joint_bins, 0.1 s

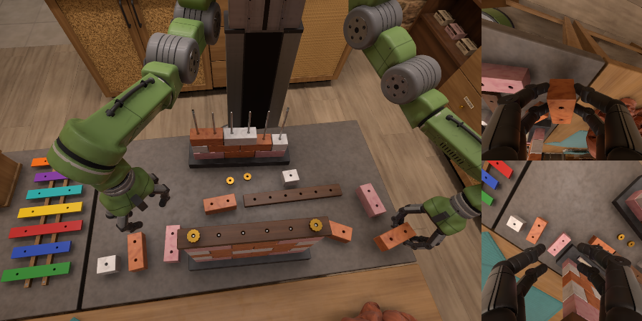R joints 16 11 74 28 60 -148 -90, 563 -330 222, 0 0 -100, -70 71 0, 48, tips 18 -32 147, 18 32 146, -18 33 147, -18 -32 147. L joints 27 29 32 28 62 -112 -151, 611 349 68, 15 -41 -90, 94 34 0, 33, tips 19 24 146, 18 -25 146, -18 -25 146, -18 25 146. Torso joints 728. Base. Camera 752 -138 782, -48 5 -88, 5 100 2

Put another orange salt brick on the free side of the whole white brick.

128 128 128 128 128 128 128 98 128 128 128 128 128 128 128 128 128 128 128 128 128 128 129 128 129 127 129 37 128 128 128 128 128 128 128 128 128 128 128 128 128 128 128 128
